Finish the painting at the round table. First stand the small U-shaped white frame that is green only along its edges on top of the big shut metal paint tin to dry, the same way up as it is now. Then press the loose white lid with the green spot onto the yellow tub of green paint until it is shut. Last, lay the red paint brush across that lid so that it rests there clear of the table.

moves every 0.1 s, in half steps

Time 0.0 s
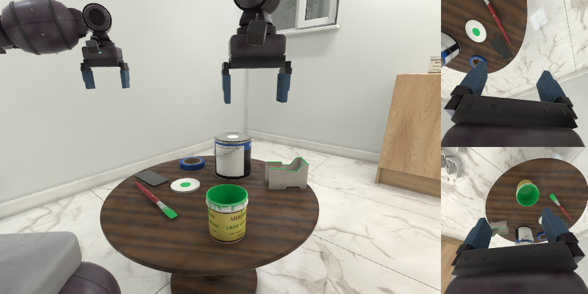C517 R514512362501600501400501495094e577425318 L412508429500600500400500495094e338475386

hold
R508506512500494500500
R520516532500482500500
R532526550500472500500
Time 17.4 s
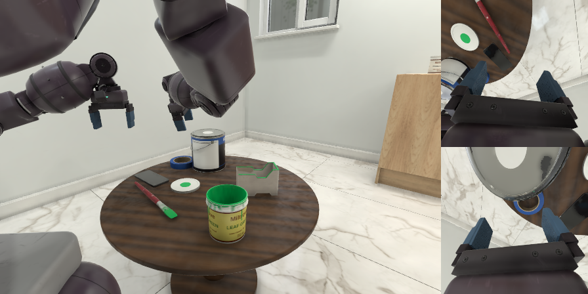C517 R460551495518596521481525405094e495514411 L412539429500600501400500496094e340525394

hold
R500522498
R502546496498502500500
R504564496
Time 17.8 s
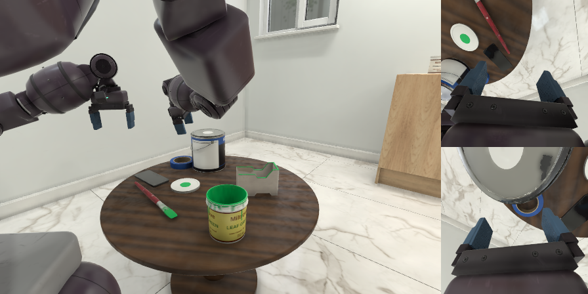C517 R460556495518596520480524405094e494515410 L412539428500600500400500496094e340525394

R506560498
R506552496
R508542496
R514524494
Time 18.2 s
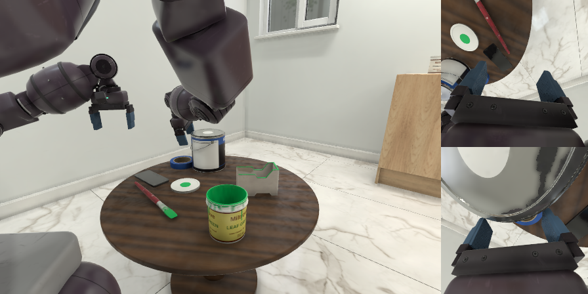C517 R461567494518596520480523405094e492518408 L412539429500600500400500496094e340526394

R520508492
R524502488
R522502486
R524502482
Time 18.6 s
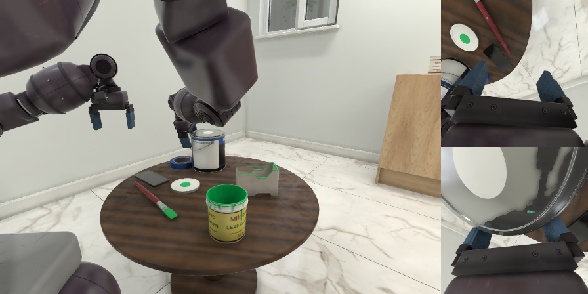C517 R465568492518596521481524405094e497519406 L412539429500600500400500496094e340526394

R534502476
R538502472
R538502474
R540502472
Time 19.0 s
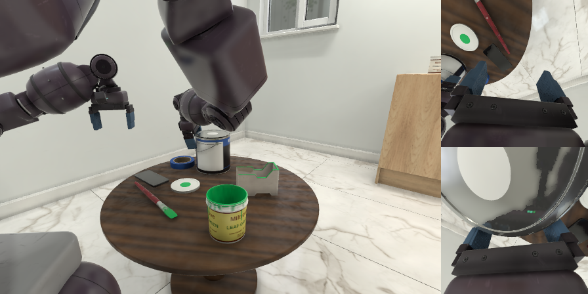C517 R472568488518596521481524405094e504522402 L412539429500600500400500496094e340526394

R542502472
R542502472
R540502472
R540502472
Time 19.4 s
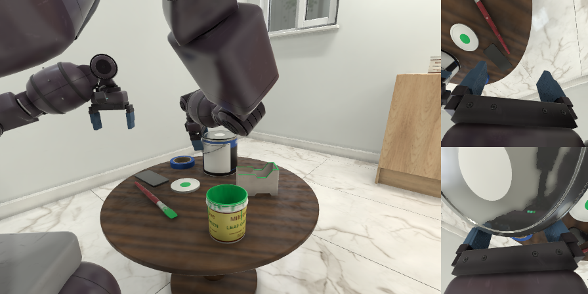C517 R479568482518596521481524405094e512524397 L412539429500600500400500496094e340526394

R540502472
R540502472
R540502472
R538502474
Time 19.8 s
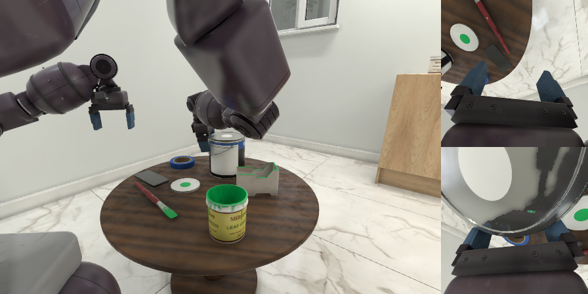C517 R486568478518596521481524405094e520525391 L412539429500600500400500496094e340526394

R532502478
R520502486
hold
hold
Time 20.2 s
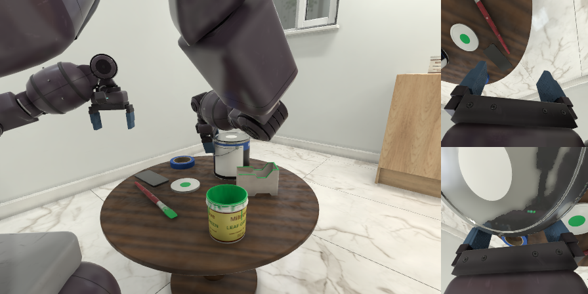C517 R490568474518596521481524405094e523525389 L412539429500600500400500496094e340526394

R484498506
R462492514500498498490
R444488524500486494500
R444492528500476490477
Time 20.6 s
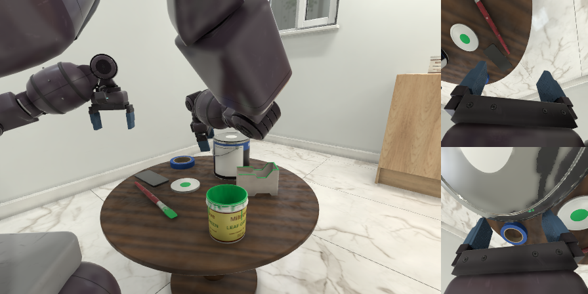C517 R484567477520596521485524404094e518524392 L412539429500600500400500496094e340526394

R452498528502470486500
R462502524502466484471
R468502522502466484500
R470502520502468486488
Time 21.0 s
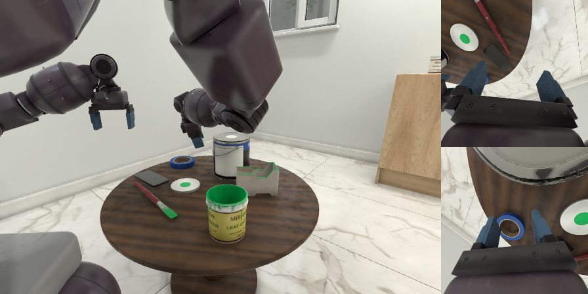C517 R476567482524593526507526404060e513522398 L412539429500600500400500496094e340526394

R468504520502466486500
R470504520502466484489
R470502522502466484500
R470502520500468486489
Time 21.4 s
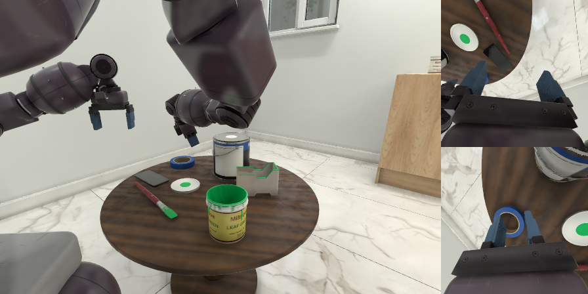C517 R468568486527590535536524410037e509520402 L412539429500600500400500496094e340526394

R470502520502468486500
R470504520502466486489
R470506520502466486500
R470508520502466484493
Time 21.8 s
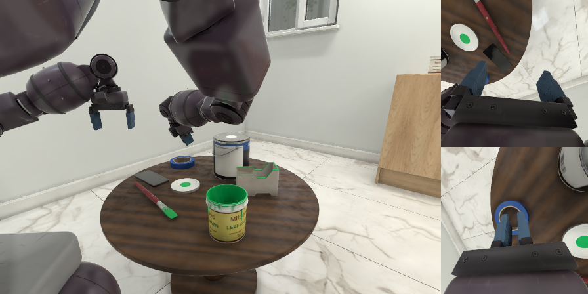C517 R462569491527587542559520422014e505518405 L412539429500600500400500496094e340526394

R474510520502468484500
R478514520502468486500
R482520518502466486500
R486526516500466484500
